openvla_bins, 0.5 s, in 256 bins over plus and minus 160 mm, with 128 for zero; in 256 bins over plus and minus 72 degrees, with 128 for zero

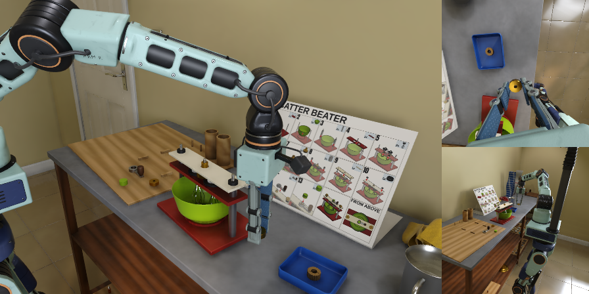R 76 160 698, 0 92 39, -48 35 -80, 30. Base. Camera 559, 0 -92 -39

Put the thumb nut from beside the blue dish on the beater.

109 45 151 128 99 116 0 128 128 128
